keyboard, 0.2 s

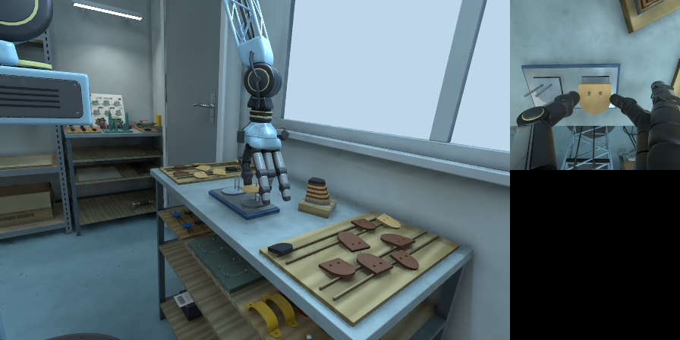R 17 230 720, -1 100 1, 53 1 -85, 53, tips 0 -39 176, 30 104 173, 0 37 178, -30 99 175. Base. Camera 307, 2 25 97, 100 -7 0

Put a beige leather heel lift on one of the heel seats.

> f4 x15
